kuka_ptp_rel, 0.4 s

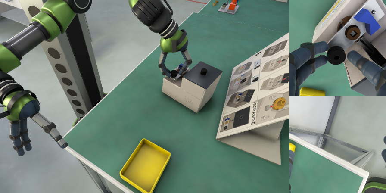R joints 107 -14 96 69 -89 53, 161 -571 95, 42 -42 -80, -90 -13 -41, 126, tips 0 -75 146, 12 74 147, -12 74 147. L joints -56 19 71 -45 -67 -102, 466 -203 116, 16 -9 -98, 97 17 15, 28, tips 0 23 146, 12 -22 146, -12 -22 147. Torso joints 816. Base. Camera 479 -709 522, -16 65 -74, 97 24 0

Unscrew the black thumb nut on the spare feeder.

R: PTP_REL {A1 -0.03, A2 0.04, A3 -0.06, A4 0.00, A5 0.03, A6 0.01}
L: PTP_REL {A1 -0.46, A2 1.61, A3 -2.29, A4 -1.25, A5 -4.72, A6 7.22}
L: GRIP(16.8)
L: SET_thumb({thumb_x 0.0, thumb_y -5.7, thumb_z 0.0})
L: SET_index({index_x 0.0, index_y 4.1, index_z 0.1})
L: SET_middle({middle_x 0.0, middle_y 7.1, middle_z 0.0})
